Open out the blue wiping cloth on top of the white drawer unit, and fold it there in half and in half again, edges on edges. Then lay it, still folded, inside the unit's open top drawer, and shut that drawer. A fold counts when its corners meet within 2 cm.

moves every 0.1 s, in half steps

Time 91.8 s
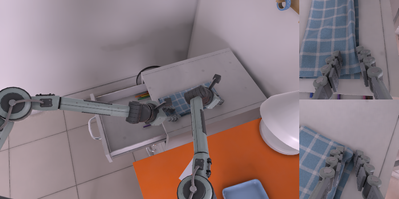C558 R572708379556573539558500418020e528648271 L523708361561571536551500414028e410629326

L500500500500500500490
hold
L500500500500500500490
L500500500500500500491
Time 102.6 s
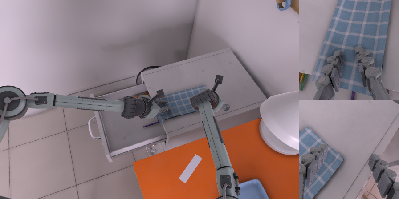C558 R568698370545577546571500430074e542638258 L515708370554572544563500422024e405631328

L484500494e490488500
L486472496
L496442498
L500450500
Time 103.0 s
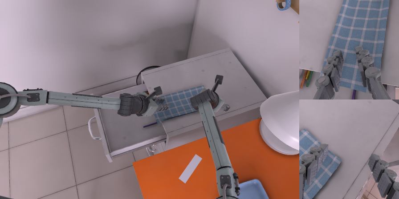C558 R568698370545577546571500430074e542638258 L513701370555571544563500422024e402626327

hold
hold
hold
R472490496494492490500 L490482514500510498500
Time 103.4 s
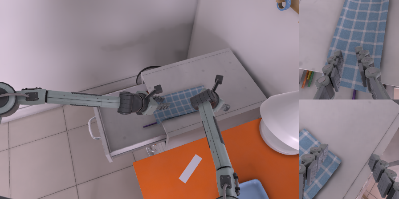C558 R568698370545577546571500430074e542638258 L513700370554572544563500422024e402625327

R444480493490482480500e492466502 L480466528500522496500
R430472493488478474500 L473458536502526496500
R432474491486480476500 L475460534502526496500
R432478493484480476500 L475460534500526496500
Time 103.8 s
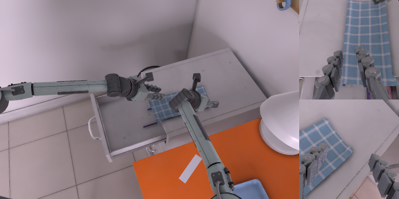C558 R553692368552572546580479443074e539631258 L507691377564570532546499411024e391628330

R432478493484480476500 L473460534502526494500
R434476493486480476500 L475460534502526494500
R434480491486480476500 L475462534502526496500
R434484493484480478500 L477464532502524496500
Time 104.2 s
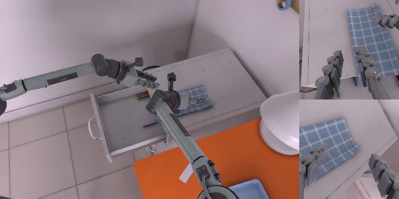C558 R538687367558567547581458460074e534625261 L502682385572567520528498404024e383636332

R434490493482482478500 L480470528502522496500
R436500493482484478500 L484476524502518498500
R438510493480484478500e453486529 L486482520502516498500
R438518495478486478500 L490486516502514498500
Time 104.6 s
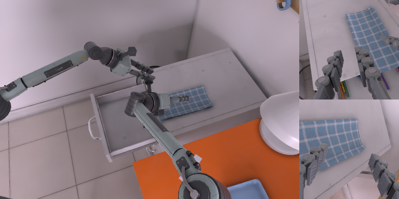C558 R524688365563563546577440477074e526621266 L498677390575565510515499401024e384641333

R438522495478486478500 L490488514502510498500
R440526493476486480500 L492490514500510498500
R440524493476486480500 L490490514500510498500
R440524493478488480500 L490490514500510498500
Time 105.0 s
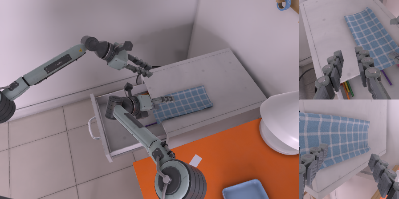C558 R510693364568560542567426497074e515622274 L496675393577564504507499400024e386643333

R440524493478488478500 L490488514502510498500
R440524493478486478500 L492490514502510498500
R442528493478486480500 L490490514500510498500
R452536497480488482500 L492490512500508500500
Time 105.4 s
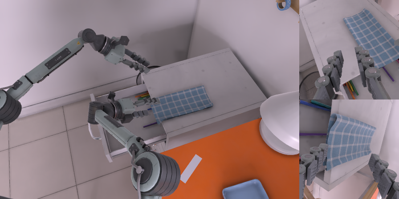C558 R498699363574555539553417516074e502625280 L494672396578563499499499400024e390643333

R464548499484490486500e472552521 L494494508500506500500
R480564504490494490500e496576516 L496496506500504498500
R496572506494496496500e500576514 L498498504500504500500
R502550504498498498500
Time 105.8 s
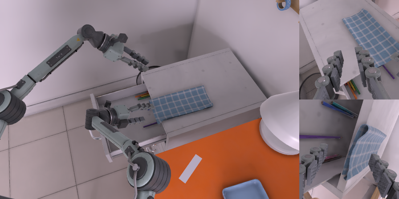C558 R494713364576553538547415524074e498639284 L493671397578563496495499400024e394643332

hold
hold
R500500500
R504500502
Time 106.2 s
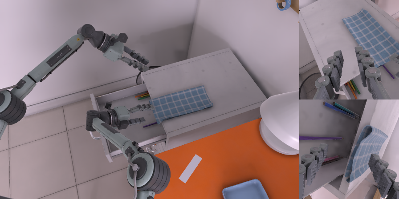C558 R494713364576553539547415524074e498641284 L493671397578563496495499400024e394643332

R522500508
R544500515
R554498517
R550492517
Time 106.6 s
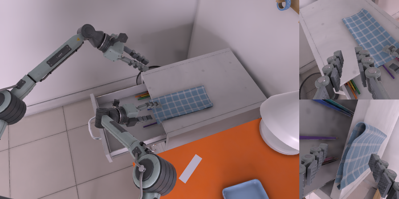C558 R504713367576553538547415524074e502641283 L493671397578563496495500400024e394643332

R534478511
R516466506
R508462504
R506466502
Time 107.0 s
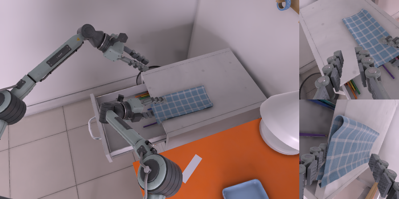C558 R507706368575553539547415524074e505637281 L493671397578563496495499400024e394643332

R504480500
hold
hold
R500500500500500500460
R500500500500500500460
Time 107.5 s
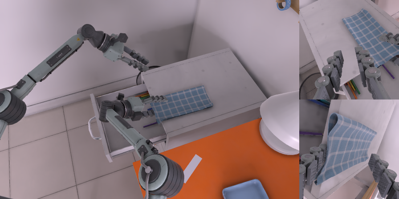C558 R508704368575553539547415524074e506636281 L493671397578563496495499400024e394643332

R500500500500500500460
hold
R500500500500500500460
R500500500500500500460
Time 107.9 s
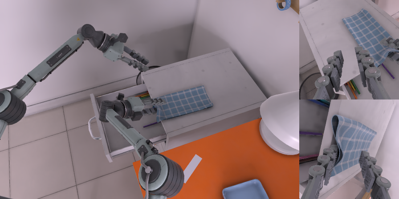C558 R508704368575553539547415524033e506636281 L493671397578563496495499400024e394643332

R500500500500500500460
hold
hold
hold
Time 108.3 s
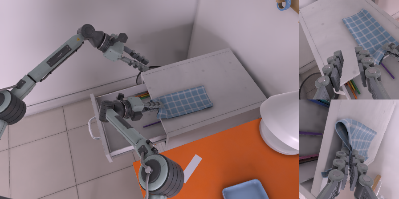C558 R508704368575553539547415524002e506636281 L493671397578563496495499400024e394643332

hold
hold
hold
R476484492496500506500
R454466483494500512500
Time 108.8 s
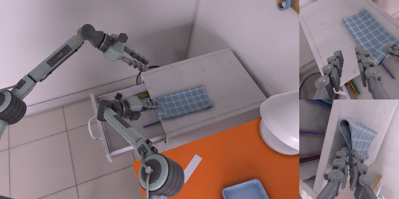C558 R506703367574555538549416525002e506635281 L493672397578563496495499400024e394643332

R444458481492500514500
R446464481492500516500 L500500500
R452466483490500518500
R466464487490500520500
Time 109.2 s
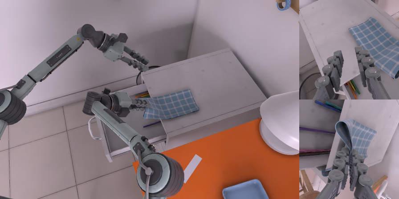C558 R493694363566567534560426531002e505629280 L493671397578563496495499400024e394643332

R490462498488502522500
R514464506486502524500
R542468515486500526500
R562474521488500526500
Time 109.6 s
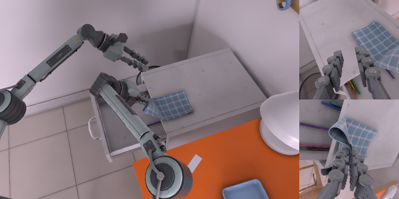C558 R498686365552581526572442537002e510626277 L493671397578563496495500400024e394643332

R574486527490500526500
R575498529490500522500
R578508527492500518500
R572514525494498514500
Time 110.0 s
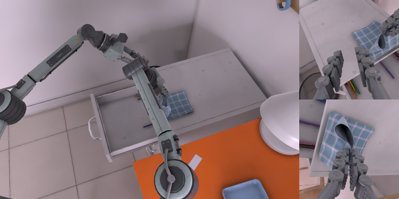C558 R515686371538590519581457541002e514630276 L493671397578563496495500400024e394643332

R544512517496498508500
R514504506
hold
hold
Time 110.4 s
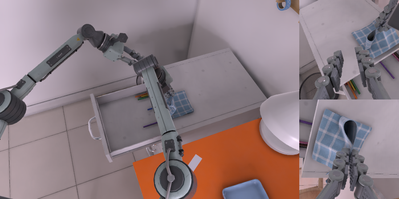C558 R519687372536591519581459542002e514632277 L493671397578563496495499400024e394643332

hold
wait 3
R518522508502506494500
R538544517506512488500
R540554519506512488500
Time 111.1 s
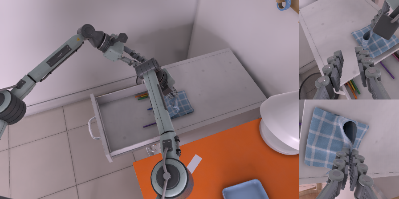C558 R523692374541589518581455537002e512635278 L493671397578563496495499400024e394643332

R534550515504508490500
R524546510504504494500
R518544508502502496500
R514540504
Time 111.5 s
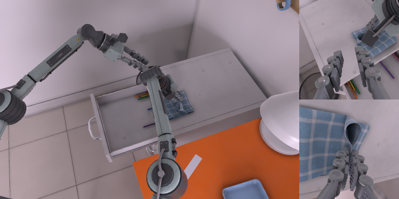C558 R529703376546587518580450533002e510642280 L493671397578563496495500400024e394643332

R508536502
R504524502
R502508502502500500500
hold
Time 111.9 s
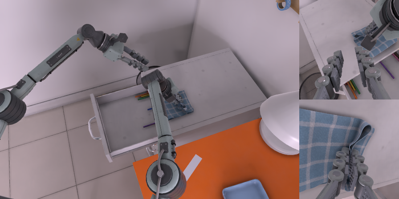C558 R530707377546587519580450533002e509645281 L493671397578563496495500400024e394643332

hold
hold
hold
R504486496
R508476492
